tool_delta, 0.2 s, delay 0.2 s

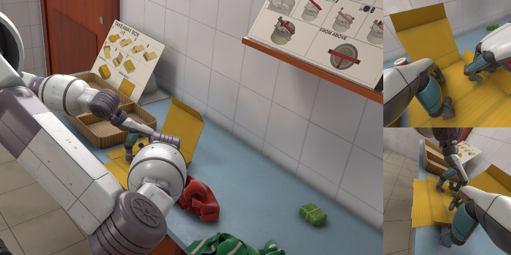R -59 877 1158, 0 100 10, -12 -10 99, 28, tips 24 24 134, 25 92 135, 9 54 93. L -96 892 1282, 16 95 -28, -88 1 -47, 28, tips 24 -25 133, 24 -92 135, 9 -54 93. Base. Camera 893, 4 50 86, 100 -8 0

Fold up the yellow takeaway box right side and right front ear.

R491547497500498526499t499501499i500500500m500500500 L496500508500500500504t498502501i499496501m500500500 B500500500
